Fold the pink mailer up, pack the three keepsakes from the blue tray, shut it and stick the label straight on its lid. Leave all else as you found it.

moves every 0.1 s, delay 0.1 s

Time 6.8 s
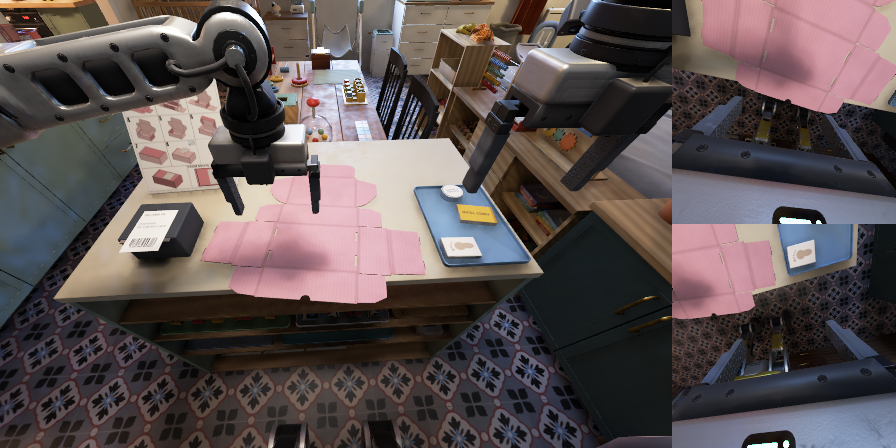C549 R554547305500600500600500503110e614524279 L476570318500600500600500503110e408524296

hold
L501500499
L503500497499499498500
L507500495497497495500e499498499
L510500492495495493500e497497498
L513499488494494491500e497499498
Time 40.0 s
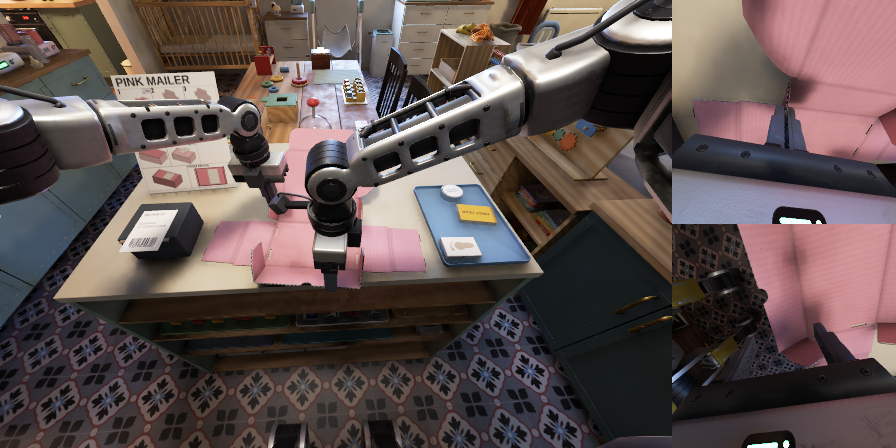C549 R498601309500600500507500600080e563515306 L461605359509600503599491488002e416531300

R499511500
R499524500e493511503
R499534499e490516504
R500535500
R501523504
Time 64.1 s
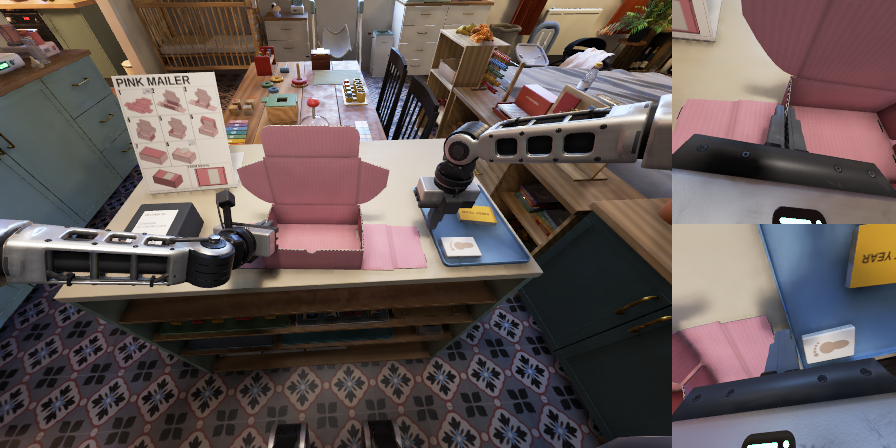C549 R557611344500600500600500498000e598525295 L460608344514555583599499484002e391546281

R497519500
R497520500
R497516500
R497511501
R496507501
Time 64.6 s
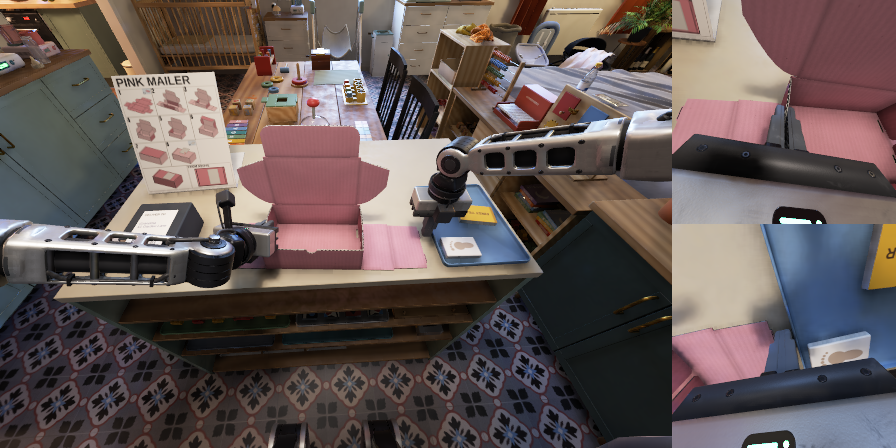C549 R556619344500600500600500498000e596529296 L460608344514555583599499484002e391546281

R493504502
R490503501
R490498501
R493491500
R491483500502499505500e507489495
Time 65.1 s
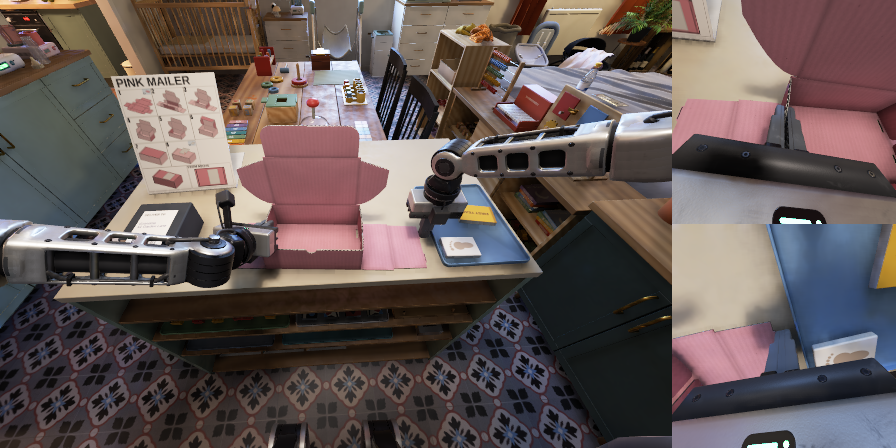C549 R554619344501600500600499498000e594529297 L460608344514555583599499484002e390546280

R488479500504499510500
R483478500506499513500
R479478500507499515500
R474481499507498516500
R471486499507498516500
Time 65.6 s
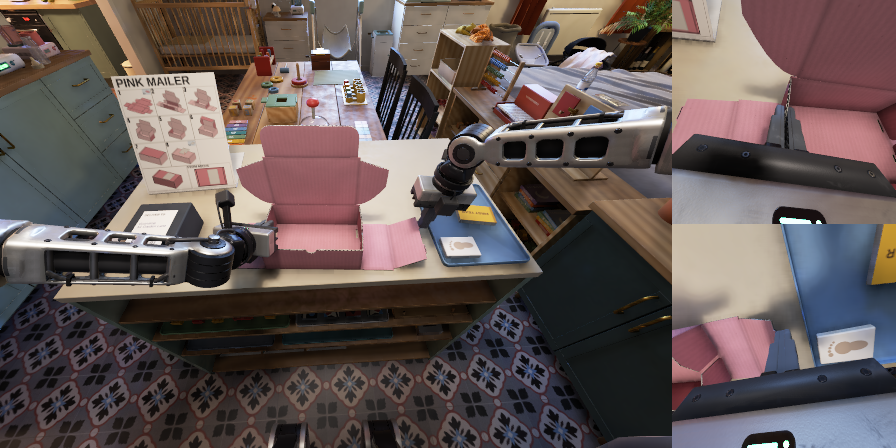C549 R550609345487599508599513499000e601525292 L460608344514555583599499484002e390546281

R468494498507497515500
R471500499506498512500
R481512500503499503500e492503507
R491525502500501494500 Le501501501
R497529503498502487500
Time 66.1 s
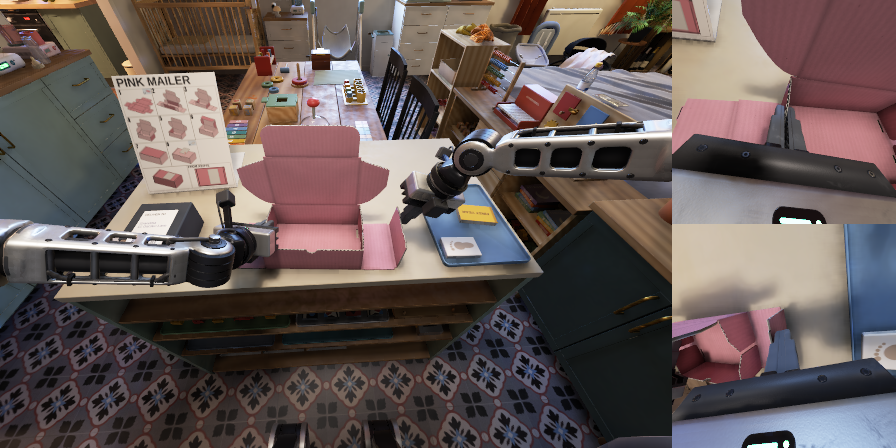C549 R538606344468593518595532505000e604526290 L460608344514555583599499484002e391546281

R500527503497503483500
R500523502497503482500
R499516502497503484500
R496509502498502489500
R493504501
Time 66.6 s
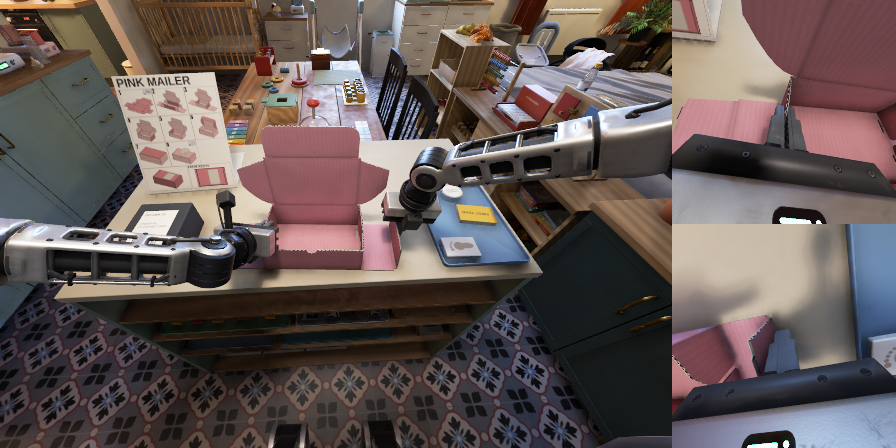C549 R537619345495599514600505499000e589527300 L460609344514555583599499484002e391546281

R492497501500499501500
R491491501500499506500
R488483501500499510500
R484478501501498512500
R480478502502497514500
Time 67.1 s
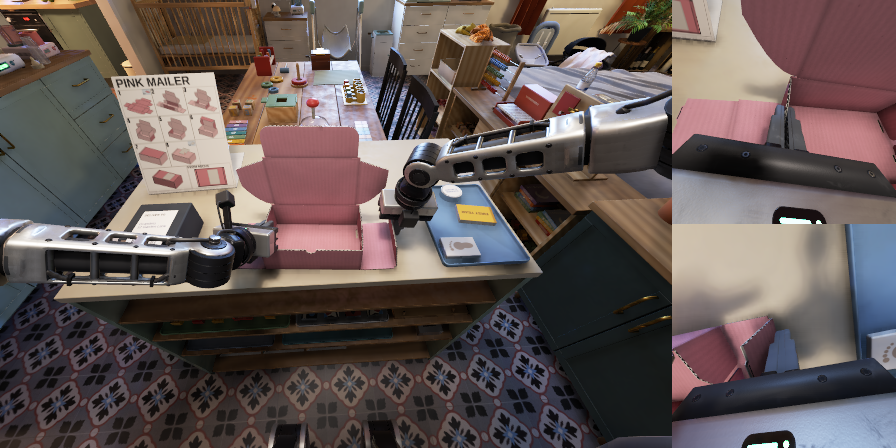C549 R535616345494599514600506499000e589527300 L460609344513555583599500484002e391545281

R476479503505497514500 L502510498
R472483504509498508500
R469487504513499501500
R468492504514501494500e473485513
R473493503512503490500
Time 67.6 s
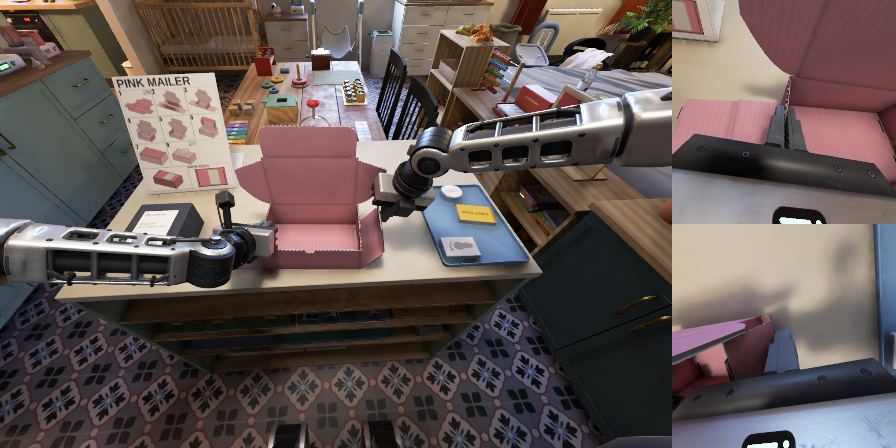C549 R525606346480594526598520504000e592523298 L460609344513555583599500485003e391546281

R483495503508503493500
hold
hold
hold
R498490501503502494500
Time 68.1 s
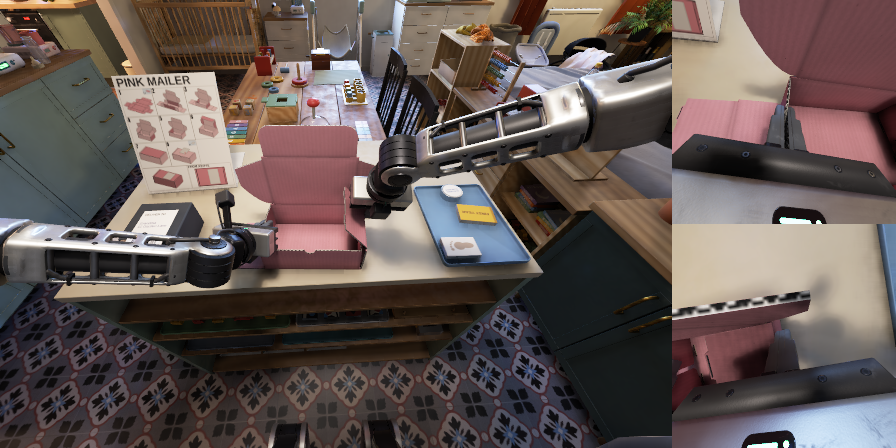C549 R518603347490592538599510502000e583519302 L460608344513555583599500485003e391545281

R497481501506504490514
R499479502506503492509
R501484501502501497524
R498493501
R495503501500500500537
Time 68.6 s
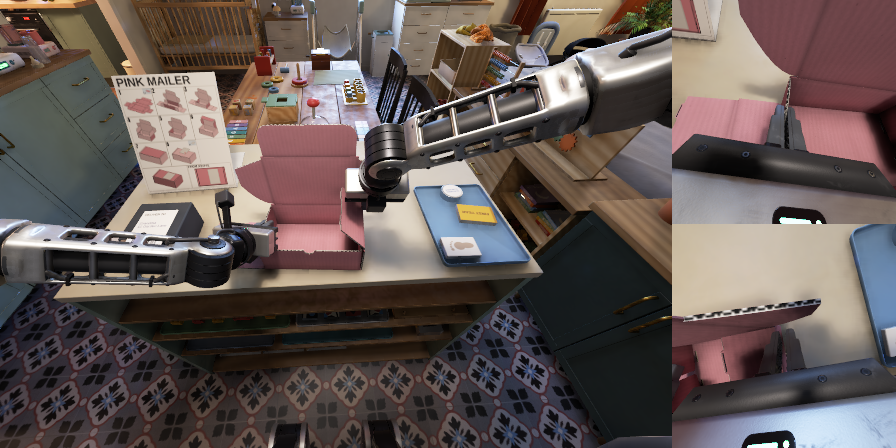C549 R518596347501590544600500498019e579514303 L460608344514555583599499484002e391545281

R492509501
R491511500500500500504
R491511499501500500500
R490511498503500500489
R488510497504500500500
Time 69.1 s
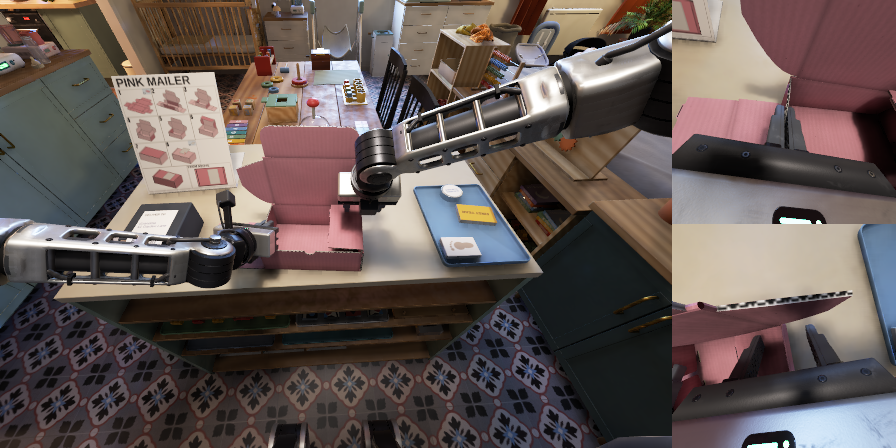C549 R514599347501589545600500498059e575516304 L460608344513555583599500484002e391545281

R488509497505500500489e486503504
R493510497505500500500
R499513497504499500495
R503515497503499500500
R502515498502499500492
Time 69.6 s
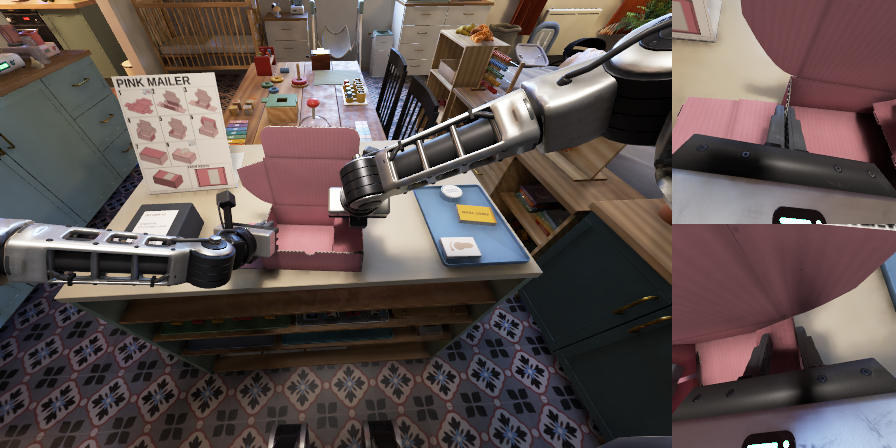C549 R511604346501585553600500498034e570519306 L460609344514555583599500484002e391546281

R502518499502500500500
R500521499501500500493
R501518500
R501516500499499500490
R503513500499499500490
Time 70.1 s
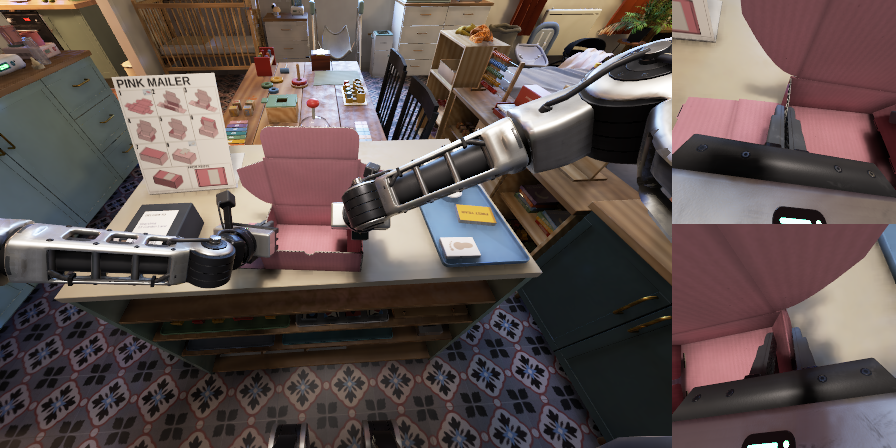C549 R512610345501582557600500497024e570525307 L460609344514555583599500484002e391546281

R503511500498499500491
R503509500498499500491
R501508500498499500493
R500507500498499500494
R500508500
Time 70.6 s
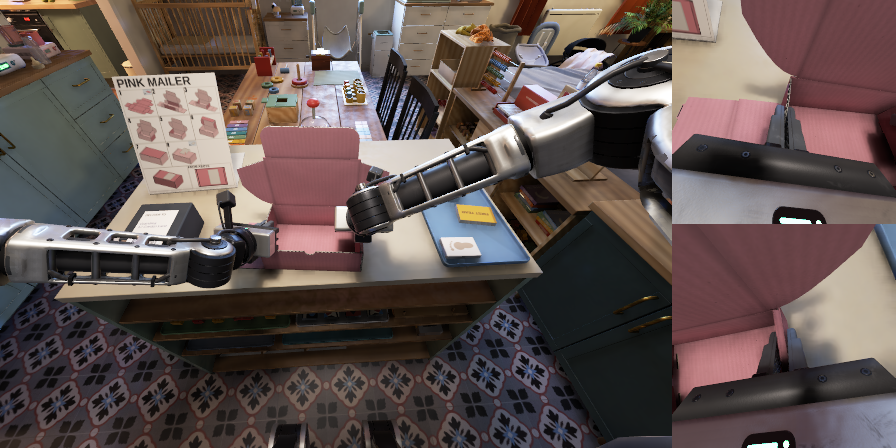C549 R513611345501582557600500498011e572526307 L460609344514555583599500484002e391546281

R500511500e496501501
R500515500498499500505e497506501
R499519499e498512501
R499523499e500518501
R498523499e500519500
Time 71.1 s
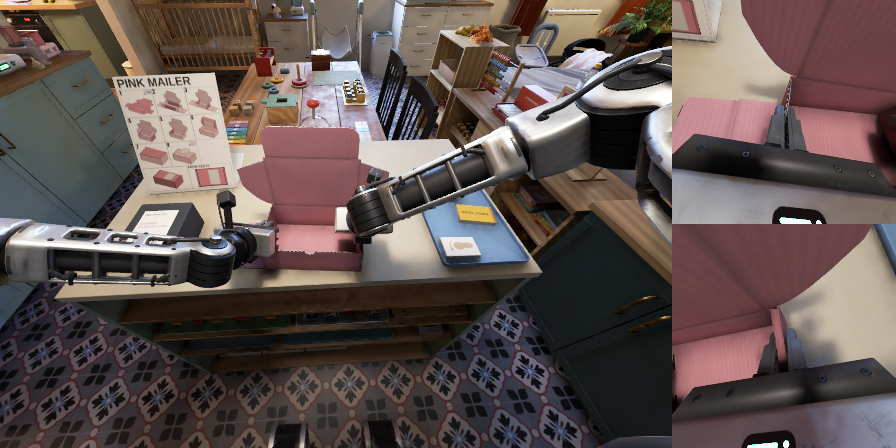C549 R514613346502581558600500497010e571527307 L460609344514555583599500484002e391546281

R498522499e503520499
R498520500
hold
hold
R499505500501498500515
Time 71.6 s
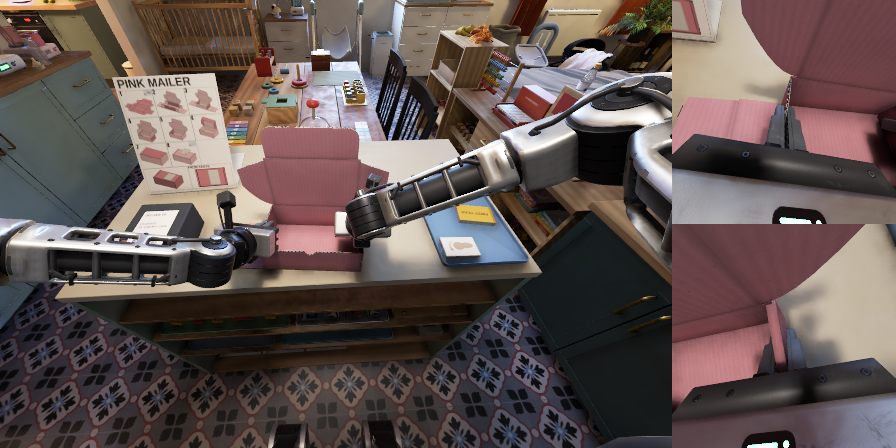C549 R513616345502583556600500497010e572531307 L460609345514554583599500484002e391546282

R499497500501498500524
R499495501
hold
hold
hold
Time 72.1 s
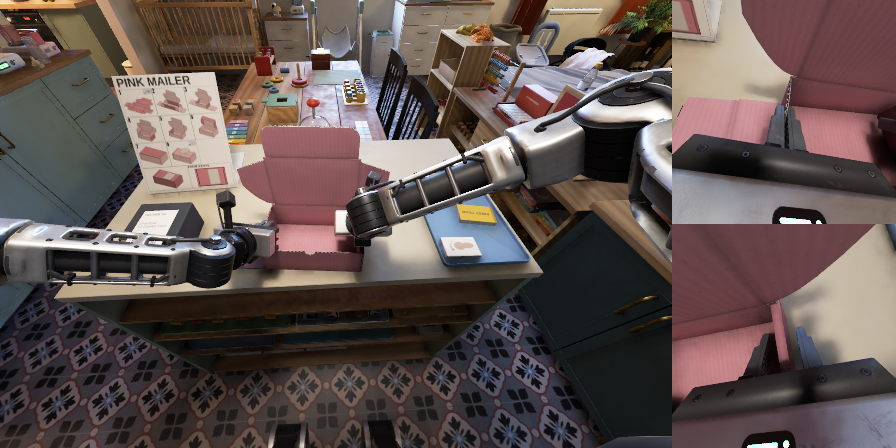C549 R513614345501583556600500498034e573530306 L460608344514554583599500484002e391546281

hold
R500504500500500500475
R500508500 L500509498
L500506499
R499505501499499501490 L500503499498501500518
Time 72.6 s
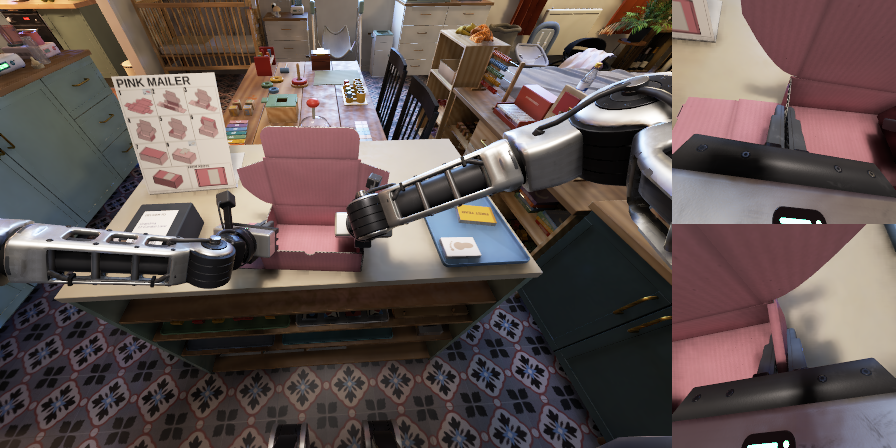C549 R513615345501583556600500498010e573531306 L460609344514555583599500484002e391546281

hold
L500502500
R499505500500500500500
L499500500
L499487498499500500500
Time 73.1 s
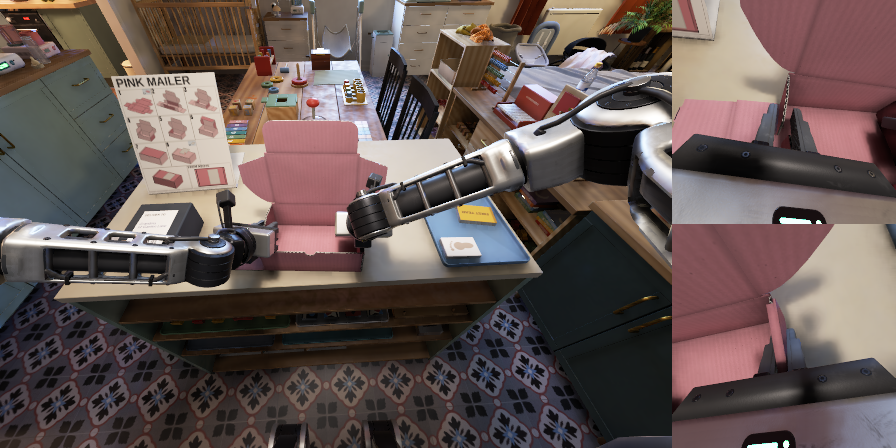C549 R513615345501583556600500498009e573531306 L460609344514556582599499483020e391545281

L496474495496499501500
L486471496490498501500e488469493
L476476499485498502500e487463490
L465485502482498502500e484467484
Re500503500 L459495504481497502493e486473482
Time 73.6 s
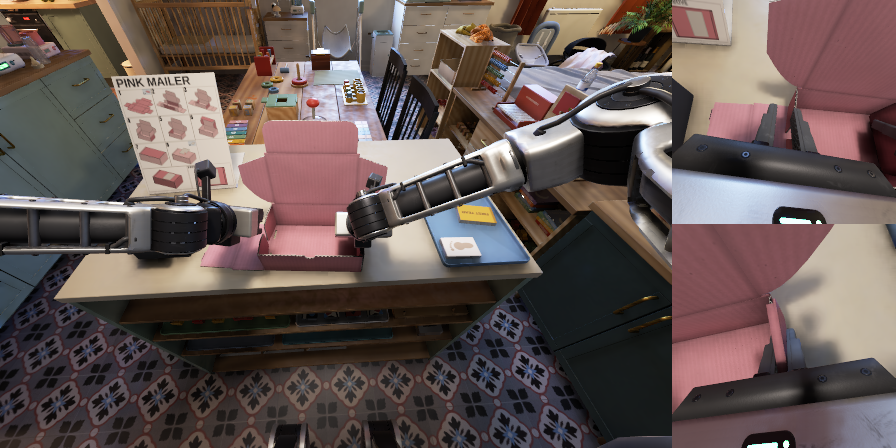C549 R513615345501583556600500498009e573531306 L453597342511568572599499485020e386534278

L457502507481497501500
L459507508481497501487
L461510508481497502500
L463512507481497502495
L467514506481498502500
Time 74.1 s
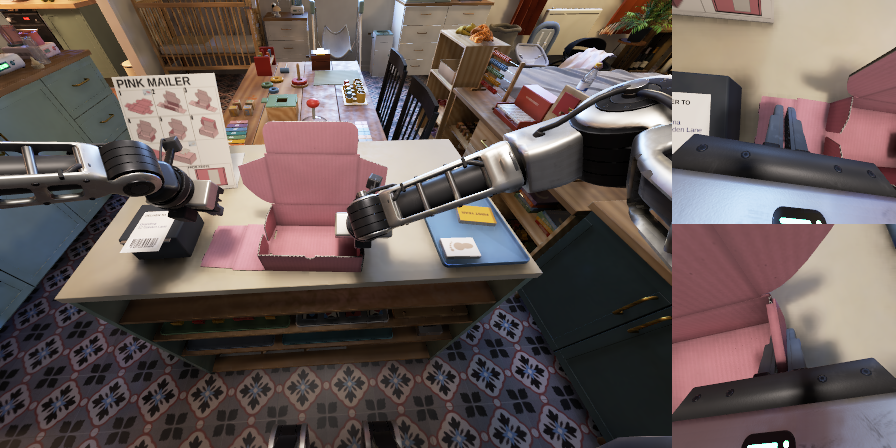C549 R513616345501583556600500498009e573531306 L431599345506589545600498491000e382524272

L470516505481498502500
L477519503481497502500
L484521501481497502500e518503522
L489520499482497502500
L493515499483498502500
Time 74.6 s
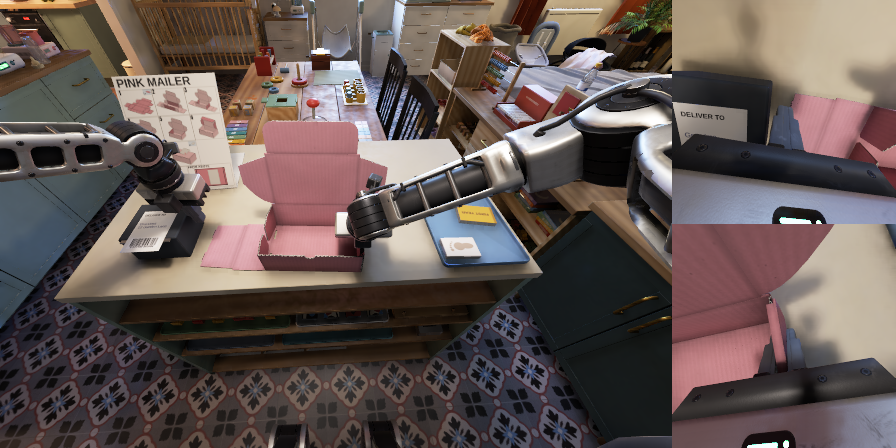C549 R513615345501583556600500498009e573531306 L418608347501599512600499496000e388525279

L497510498489499501500
hold
hold
hold
L499512498
L500521496
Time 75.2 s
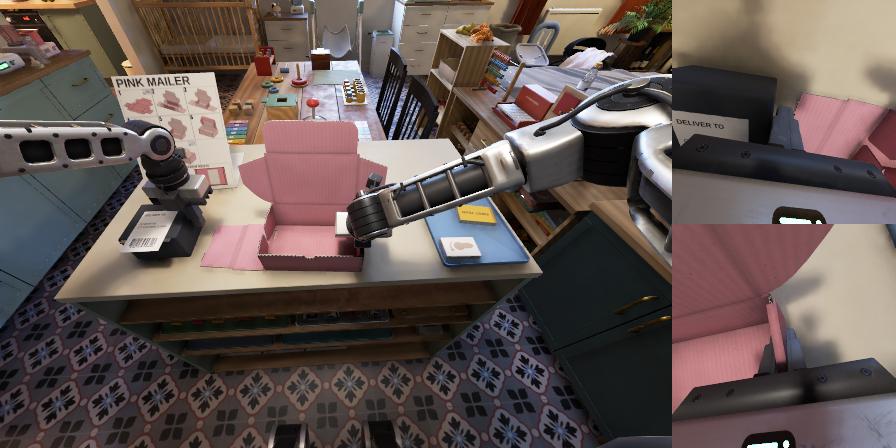C549 R513615345501583556600500498009e573531306 L417611346500600500600500498000e393527285

L501524496
L501519498
L503512499
L504506500
R499505500 L508505500
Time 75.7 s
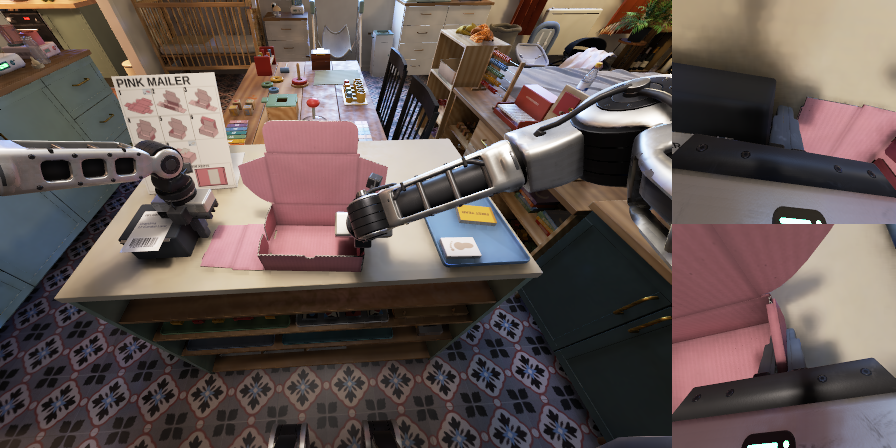C549 R513615345501583556600500498009e573531306 L418620345499600500600501498000e394531286

L511504500
L511499500
L508492500
Re500503500 L504483500502500496500e493490493
Re497500501 L507479500504500491500e487490488
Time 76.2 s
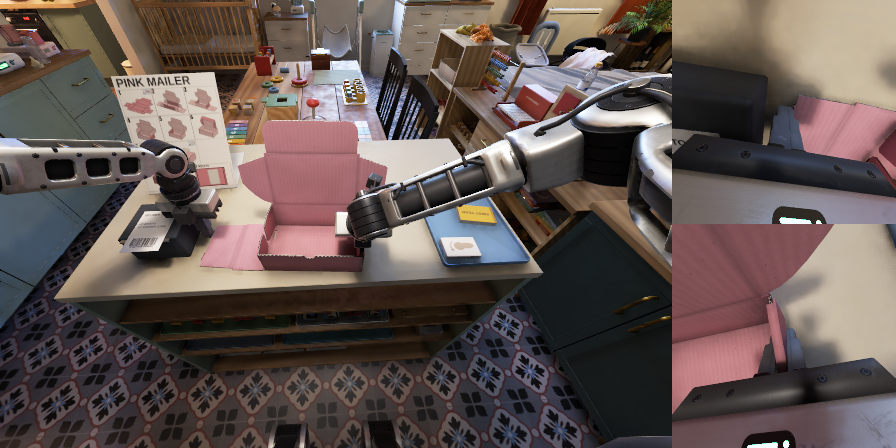C549 R513615344501583556600500498009e573531306 L420619345499600500600501498000e394531286

L512478499506501488500e484492484
L518479499506501486500
L524481499507502485500
L527486499507502485500
L530491499506503485500
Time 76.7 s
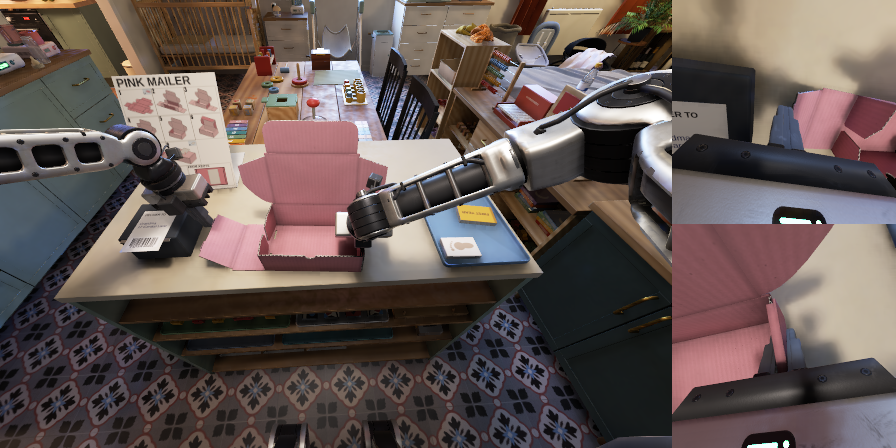C549 R514615345501583556600500498009e573530306 L426608344519598510598482496000e387527279

L529498500506502488500
L519511501503501497500
L509524502500499506500
L503529503498498513500e517500521
L501528503497497517500e523497525
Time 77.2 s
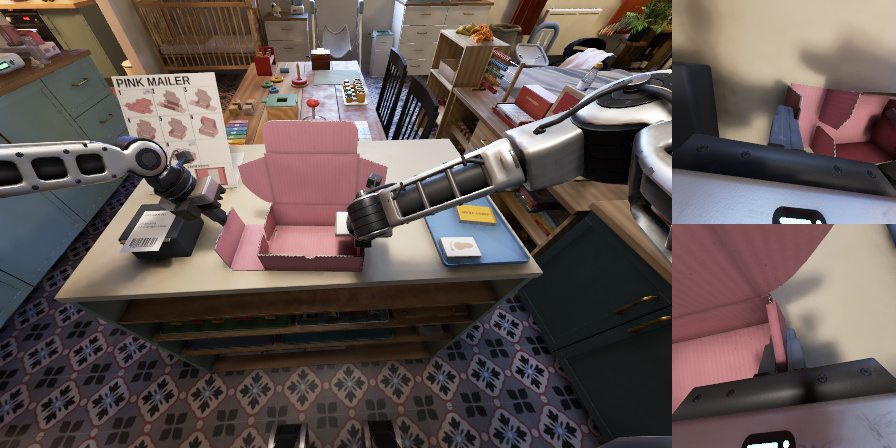C549 R513615345501583556600500498009e573530306 L437610344529594516596472493000e386530278

L500521503498497518500e524496524
L500515502498498517500e523497521
L503509501499498511500e518496515
L506504501500499505500e511498509
L508498500500500499500
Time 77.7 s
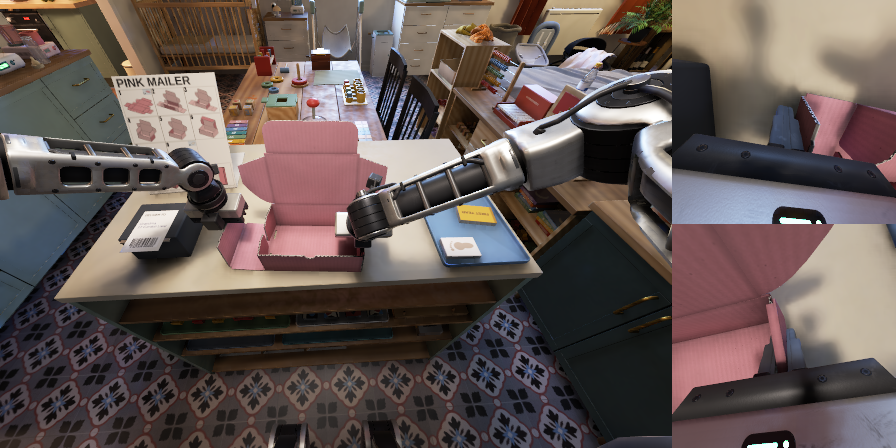C549 R513615345501583556600500498009e573530306 L437619345502599514600499498000e397528289

L509492500500501494500
L508484501500502491500
L510479501500502489500
L514478501502502487500
L518479502504502487500
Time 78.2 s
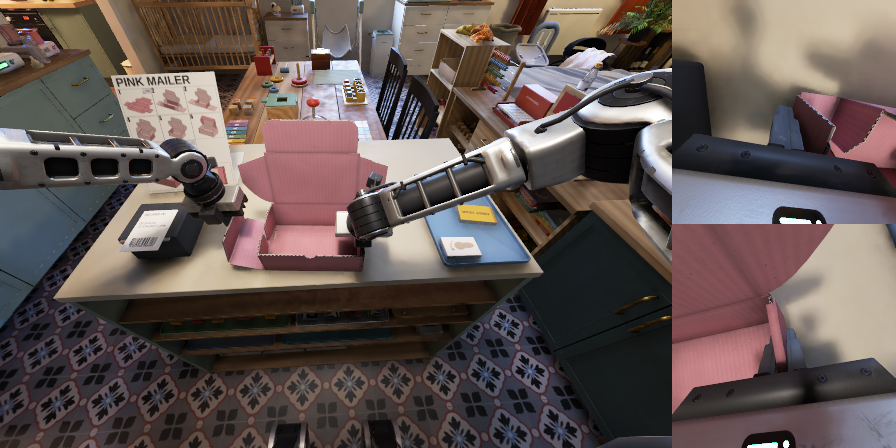C549 R514615345501583556600500498009e573530306 L440613345511598513599489496000e395527287

L522482503509501493500
L526484504514500501500
L528489503515498507500
L526493503512497510500e518485515
L518499502508499507500
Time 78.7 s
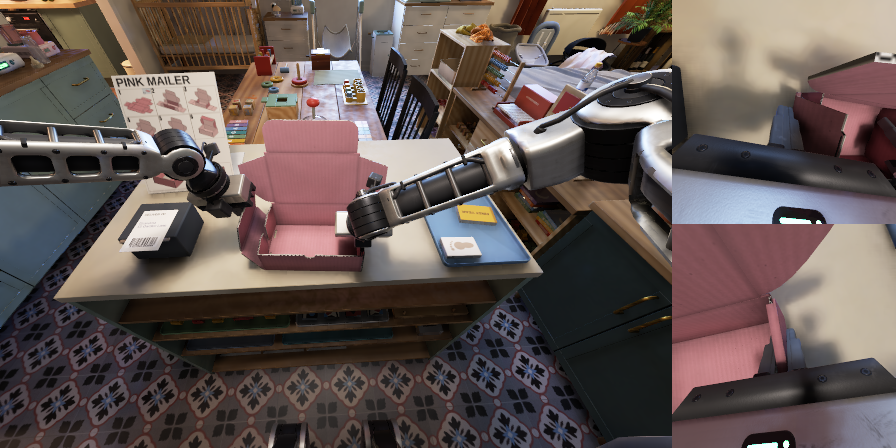C549 R514615345501583556600500498009e573530306 L451604346517594530599484494000e393524285

hold
hold
hold
hold
L501495501506499506500
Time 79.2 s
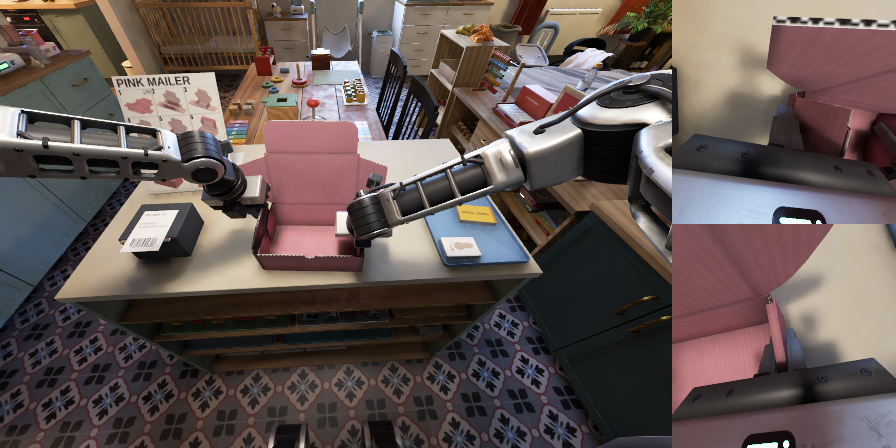C549 R513615345501583556600500498009e573530306 L455603346511593535599490495000e397521288

L501485501509497510514
L501480501508498508509
L499483501504499503527
L502493501
L505502501501500500537
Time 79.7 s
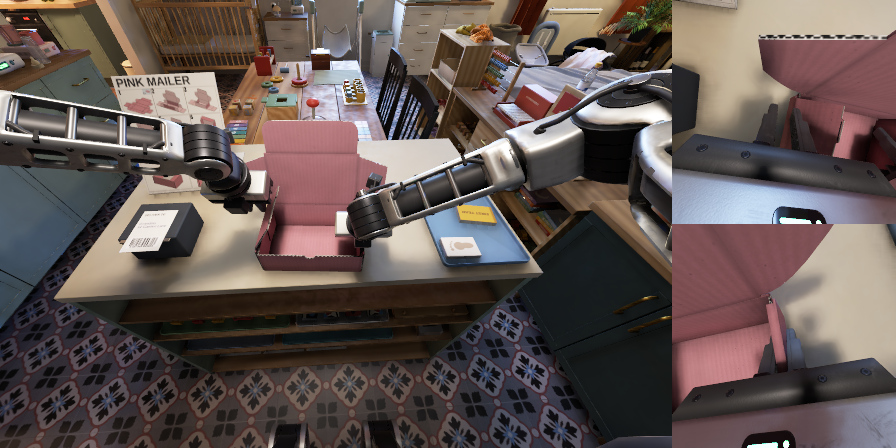C549 R513615345501583556600500498009e573530306 L456596346500590543600501498031e399517289

L508507501
L509510500500501500505
L510511499501501500500e507504506
L510512498503500500488e507505506
L512511497504500500500e507506506
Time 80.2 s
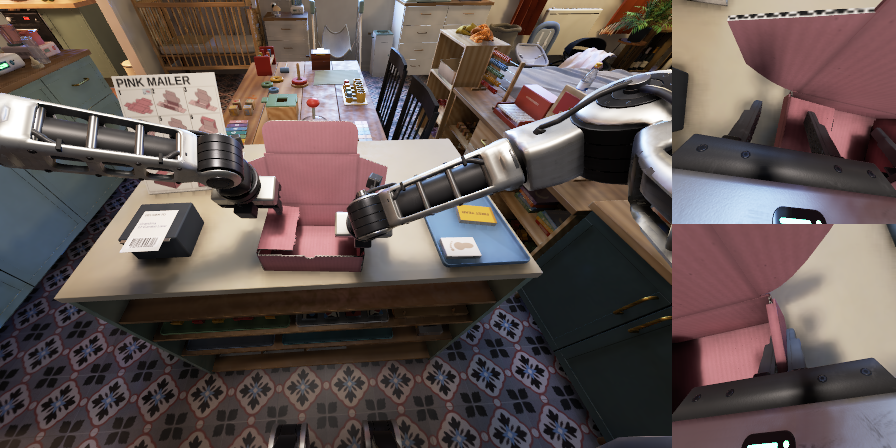C549 R513615345501583556600500498009e573530306 L460599346500589545600501498060e401519291

L512510497504500500488e508505506
L507511497504500500500
L500512497504500500494
L496514498503500500500
L495516498502500500494
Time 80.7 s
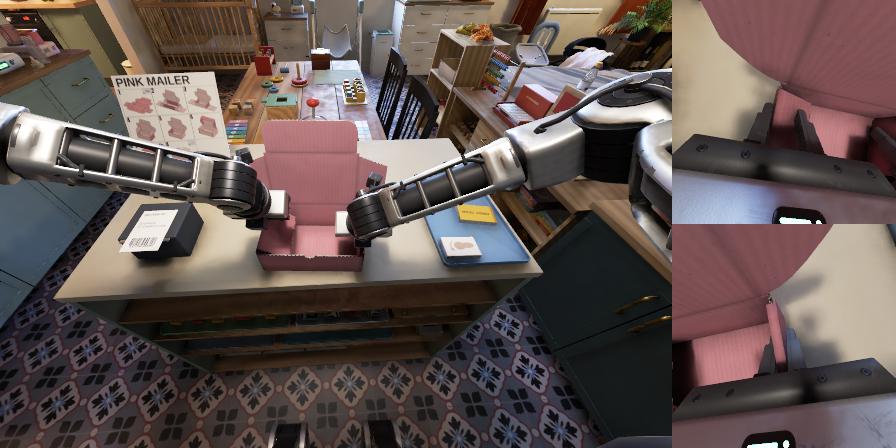C549 R513615345501583556600500498009e573530306 L463604345501585553600500498032e404522293

L496518499502500501500
L497519498502500500494
L496517499501500500496
L495517499499500500490
L494512500499500501490
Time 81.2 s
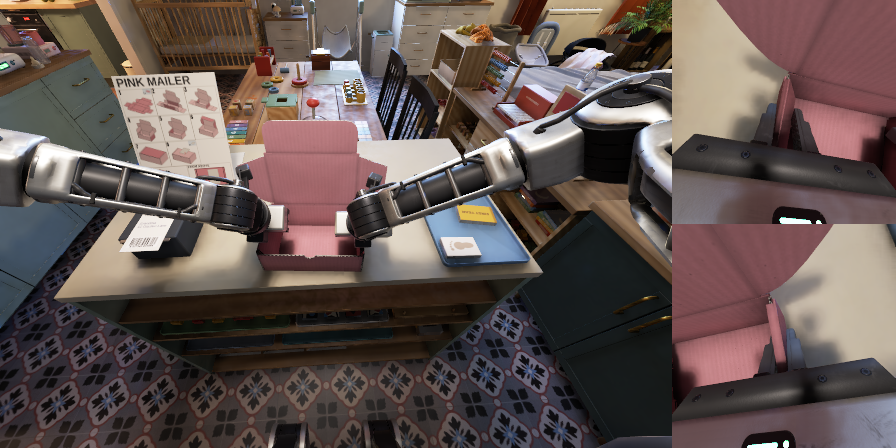C549 R513615345501583556600500498009e573530306 L462611344502583556600500497023e403528293

L493507501499500501495
L494506501499499501492
L495505501499499501492
L496504501499500500494
L497503501499500500494
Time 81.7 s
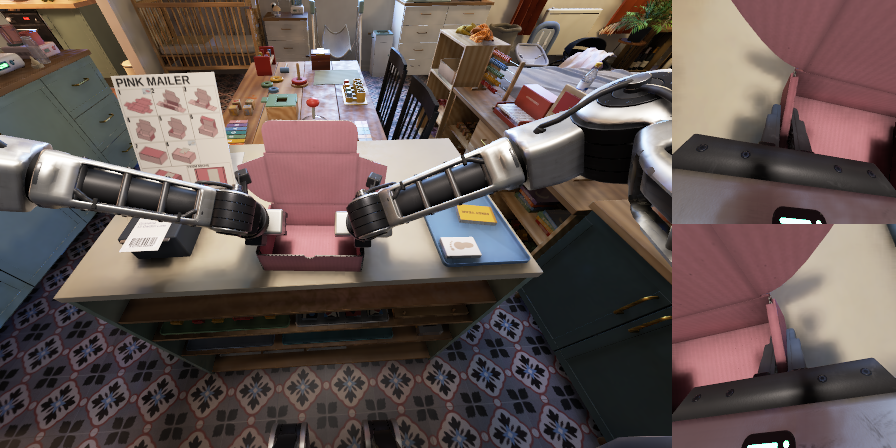C549 R513615345501583556600500498009e573530306 L461612344501583556600500498010e402529293

L497505501
L498509501
L498514501e505505503
L498519500499500500507
L498524500499500500500
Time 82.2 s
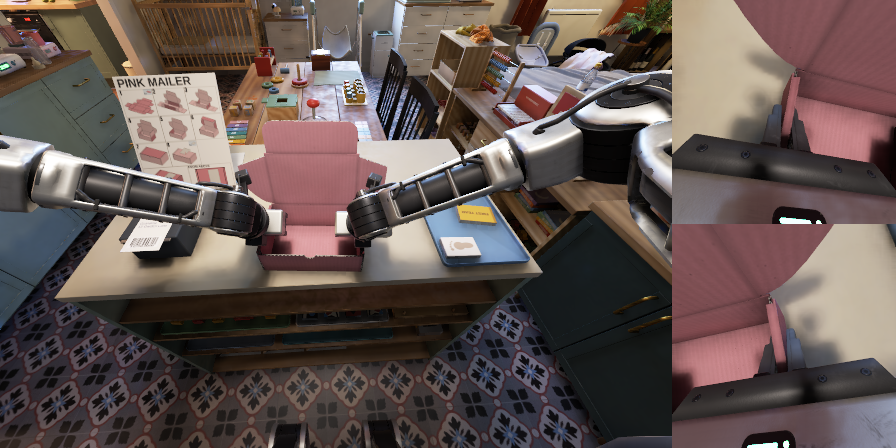C549 R513615345501583556600500498009e573531307 L461613345501582557600500498009e403529293

L498525499
L498520500
hold
hold
hold
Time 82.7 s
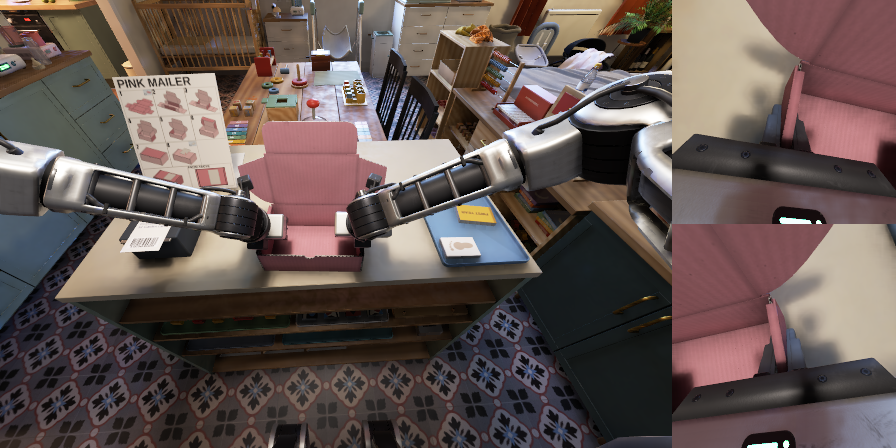C549 R513615345501583556600500498009e572531307 L461616344501584554600500498010e403531294

R499501498500500500514 L499506501502500500515
R498498496500500500525 L499498500502500500525
R498497495 L499495501
hold
hold
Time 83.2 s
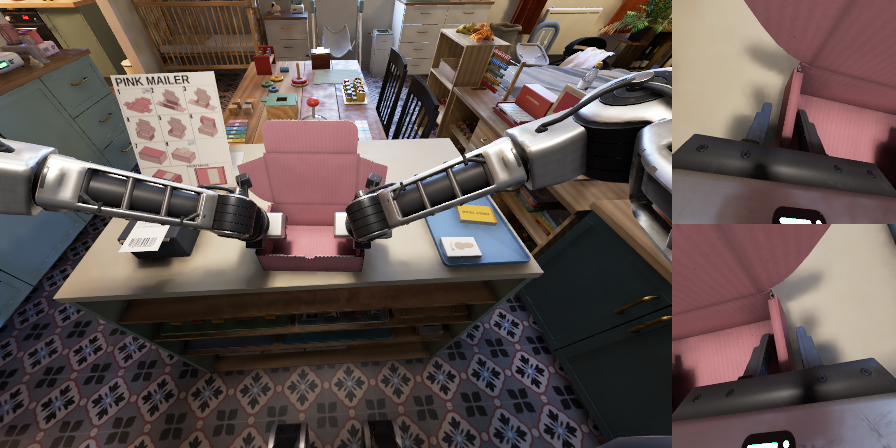C549 R513614343501583556600500498034e573530306 L461615343501584555600500498035e403530293

hold
hold
hold
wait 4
R499479497e500501500 L500486497e499488499
R500458494e509472496 L501470494500500500505
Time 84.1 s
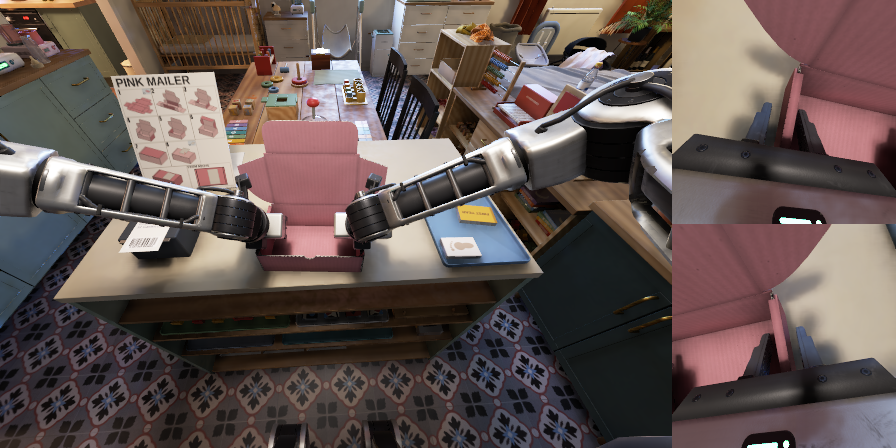C549 R513614343501583556600500498034e573530306 L461615343501583556600500498035e403531293

R508447493500500500500e513458493 L501460492
R517450492499499499500e522463488 L499460492499502501500
R534462490498495498500e541470479 L497459494499511500500
R550479487496489497508 L494461494499521500500
R559492488493481494500 L487463495499525499500e466487463
